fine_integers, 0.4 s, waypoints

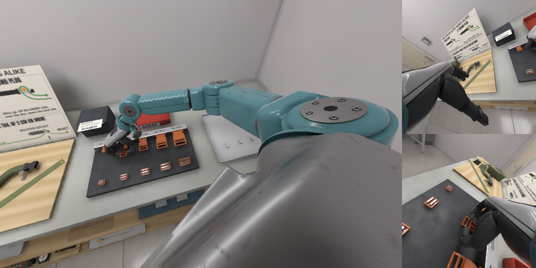R 538 -77 24, -13 6 -99, 57 82 -2, 12, tips 19 28 107, 18 64 108, 6 44 63. L 462 227 227, 0 0 -100, -100 0 0, 96, tips 15 12 123, 21 -106 124, 4 -106 125. Base. Head -49 52. Camera 110 -56 529, 41 -47 -78, -75 -66 0
53773,-7690,2367,-8922,-28687,-258,1159,1858,2763,10680,1813,6396,10786,639,4449,6298,46201,22659,22692,-22214,22213,-5,9600,1517,1199,12309,2119,-10566,12424,410,-10620,12530,0,0,0,-8504,8993

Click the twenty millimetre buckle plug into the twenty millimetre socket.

54089,-7998,2382,-8940,-28691,-261,0,1734,3001,10508,1914,5694,10383,638,4399,6361,46239,22633,22682,-22215,22214,1,9600,1517,1199,12309,2119,-10566,12424,410,-10620,12530,6,-3,-1,-8502,8993
